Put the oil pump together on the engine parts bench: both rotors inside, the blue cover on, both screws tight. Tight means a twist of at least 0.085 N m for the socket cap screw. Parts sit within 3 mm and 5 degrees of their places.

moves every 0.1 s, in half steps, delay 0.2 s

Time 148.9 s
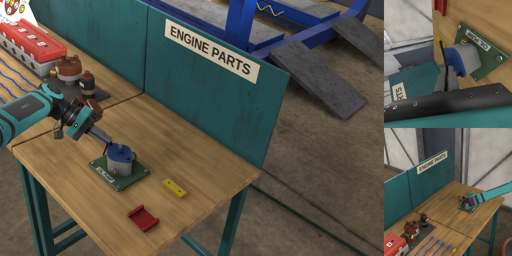C537 R455704495584552485448585506005

R490500500502538500500
R490500501502532501500
R492500500503528501500
R494500500503522501500
hold
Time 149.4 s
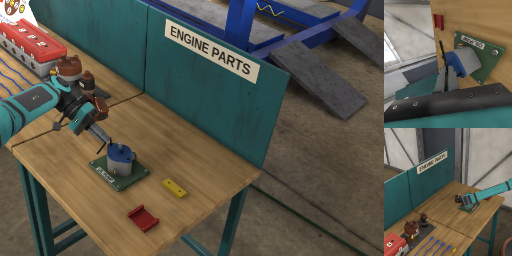C537 R453704495578552464451585518005

R497498499502500499500
R499498498503486501500
R502494499503480501500
R502490499503480501500
R500484500
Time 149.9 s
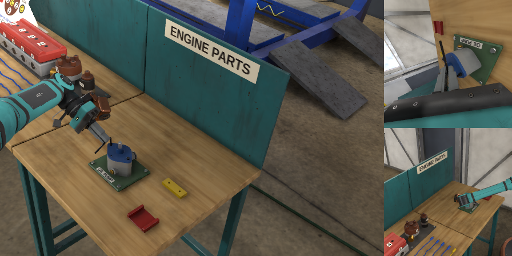C537 R453704495575552459453585521005

R497476499
R497474499
R499474496
hold
hold
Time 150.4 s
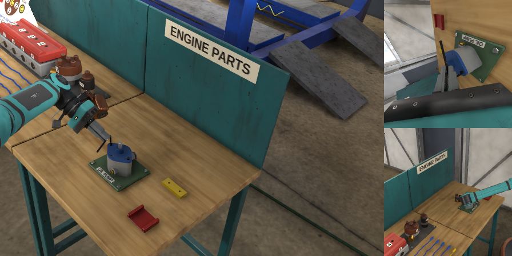C537 R453702496578553466450585518005

hold
hold
R499486496501502502500
R500474494504504505500
R504462482515512514500
